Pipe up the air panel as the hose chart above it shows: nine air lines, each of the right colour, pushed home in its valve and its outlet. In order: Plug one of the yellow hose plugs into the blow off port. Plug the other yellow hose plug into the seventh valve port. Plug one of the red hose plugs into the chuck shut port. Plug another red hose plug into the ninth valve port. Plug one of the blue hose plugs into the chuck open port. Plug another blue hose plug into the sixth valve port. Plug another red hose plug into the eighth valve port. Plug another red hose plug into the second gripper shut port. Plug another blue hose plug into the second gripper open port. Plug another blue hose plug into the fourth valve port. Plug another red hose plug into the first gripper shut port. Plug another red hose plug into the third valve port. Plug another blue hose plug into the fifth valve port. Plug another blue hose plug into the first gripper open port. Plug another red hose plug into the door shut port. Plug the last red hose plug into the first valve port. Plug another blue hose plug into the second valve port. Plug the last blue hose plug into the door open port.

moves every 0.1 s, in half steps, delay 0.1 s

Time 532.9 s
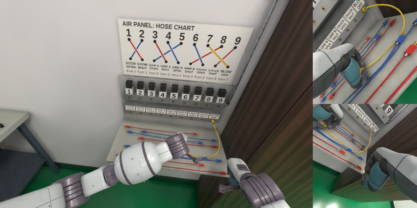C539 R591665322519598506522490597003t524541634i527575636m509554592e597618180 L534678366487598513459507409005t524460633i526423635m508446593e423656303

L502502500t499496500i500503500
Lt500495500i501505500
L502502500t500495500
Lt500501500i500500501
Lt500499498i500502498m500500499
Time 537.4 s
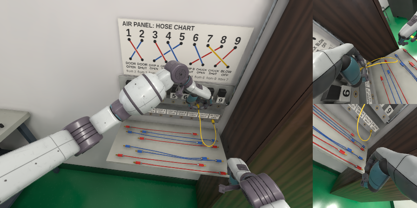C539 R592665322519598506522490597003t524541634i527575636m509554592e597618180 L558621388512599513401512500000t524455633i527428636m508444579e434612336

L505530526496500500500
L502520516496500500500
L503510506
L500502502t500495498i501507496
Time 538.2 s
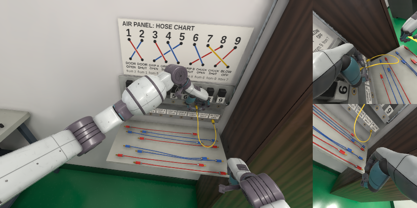C539 R591665322519598506522490597003t524541634i527575636m509554592e597618180 L559626393511599509401511500000t524455633i527428635m508444579e436612335

L500496502
L498494504500500498500
L499494506
L499500506
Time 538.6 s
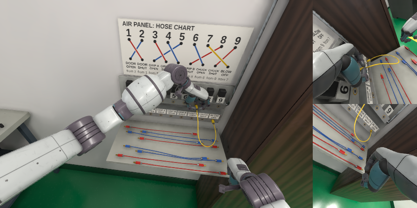C539 R592665322519598506522490597003t524541634i527575636m509554592e597618180 L559626393512599509401512500000t524455633i527428635m508444579e436611336

hold
hold
L500498500
L498494500
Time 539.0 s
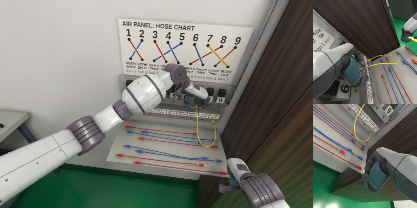C539 R592665322519598506522490597003t524541634i527575636m509554592e597618180 L559626394512599509401512500000t524455633i527428635m508444579e436611336

L498492500
L498494500
L500500502
L502504502
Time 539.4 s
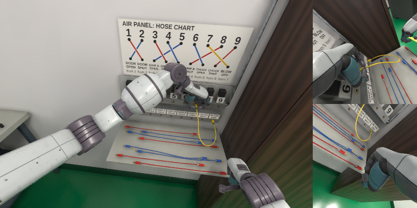C539 R592665322519598506522490597003t524541634i527575636m509554592e597618180 L558625394512599509401512500000t524455633i527428635m508444579e436611336

L502508502
L502508500i501505498
L502508500
L504506502
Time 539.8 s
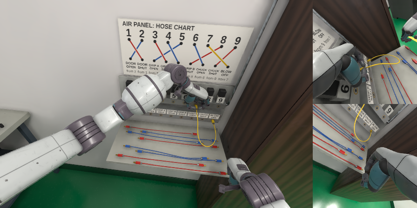C539 R592665322519598506522490597003t524541634i527575636m509554592e597618180 L559626394512599509401512500000t524455633i527428635m508444579e437611336

L502502502
L500498502
L496494502
L496492504i501505497
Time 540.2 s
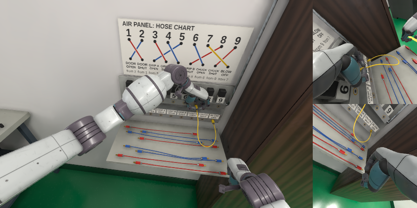C539 R592665322519598506522490597003t524541634i527575636m509554592e597618180 L559626394512599509401512500000t524455633i527428636m508444579e437611335

Lt500495498i501506497
Lt500494497i501507496
Lt500493497
Lt500492496i501509495
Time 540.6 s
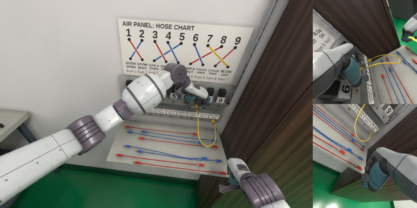C539 R592665322519598506522490597003t524541634i527575636m509554592e597618180 L559625394512599509401512500000t524455633i527428636m508444579e437611336

Lt501491496
Li502510494
L498500504502500500500t502486493i503514491
L499498508506500499500t502484492i503516490
L497496510510498499500t502483492i503517490
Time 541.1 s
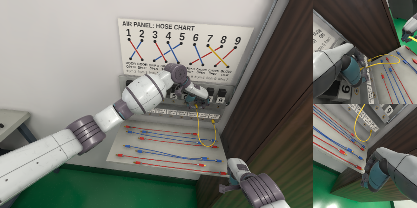C539 R592665322519598506522490597003t524541634i527575636m509554592e597618180 L559625394512599509401512500000t524455633i527428636m508444579e437611336

L497492510514498498500
L497492510518498498500
L499494508520498498500
L499496508516498498500
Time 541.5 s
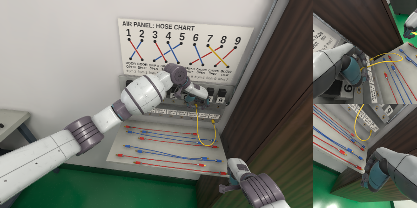C539 R591665322519598506522489597003t524541634i527575636m509554592e597618180 L558624396513598518401513500000t526455634i533430635m508444579e435612336

L501496506
hold
hold
hold
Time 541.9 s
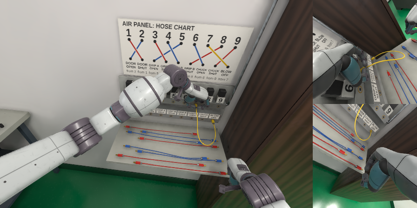C539 R592665322519598506522489597003t524541634i527575636m509554592e597618180 L558624396513596525401513500000t526455634i534430636m508444579e433613336

Lt501484491
L500498504t500492496i497509494
L500498502t500501500i500501500
L500500500i500499500
L498500498i501499500
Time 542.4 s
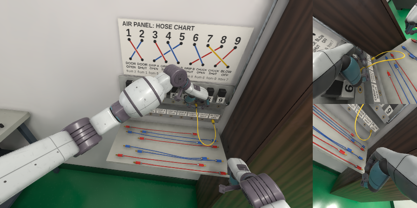C539 R592665322519598506522489597003t524541634i527575636m509554592e597618180 L558624396513596525401514500000t526455634i533430636m508444579e433613336

L499504490496500500500t500501500
L500504482492500501500t500502500i500498500m500500501
L504502477490502501500t499504500i497495500m500501506
L504500479490502501500t499503499m500502509
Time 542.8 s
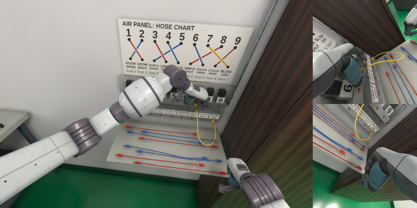C539 R591665322519598506522490597003t524541634i527575636m509554592e597618180 L558625395513597523401513500000t526457634i534428636m508444579e433614335

L503500488i496497500m500502509
L500500496496500500500t499500499i496500499m500500507
Li497500500m500499505
Li498500500
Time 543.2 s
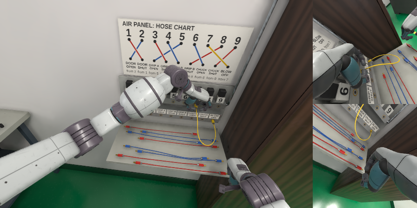C539 R592665322519598506522490597003t524541634i527575636m509554592e597618180 L559625391513598518401513500004t525460633i529424636m508447589e433614335

Lt500498500i499502500m500500502
Lt500495500i500505500
L500500498i500505500m500500501
Li500505500
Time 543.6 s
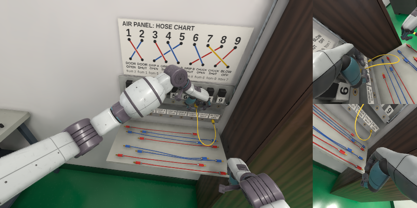C539 R592665322519598506522490597003t524541634i527575636m509554592e597618180 L559625391513598517401513500001t525458633i527426636m508446592e433614335

Lt499497500i500505500
Li500505500
Lt500497500i501505499
Lt500496500i501505499
